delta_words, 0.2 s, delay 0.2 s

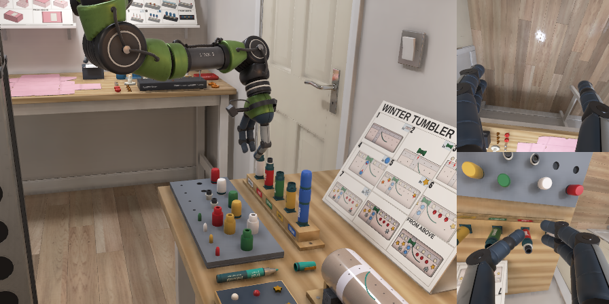R 71 390 1136, -8 99 15, -49 -17 86, 22, tips 0 -20 146, 12 19 146, -12 19 147. L -472 280 1875, 0 100 0, -93 0 -36, 126, tips 0 75 145, 12 -74 147, -12 -74 147. Base. Camera 519, 1 33 94, 100 -2 0

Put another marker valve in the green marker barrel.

R left 61 down 26 near 15 tipnear 1 cw 3 close 1t500500499i500501500m500500500 L right 0 tipaway 0 B500500500
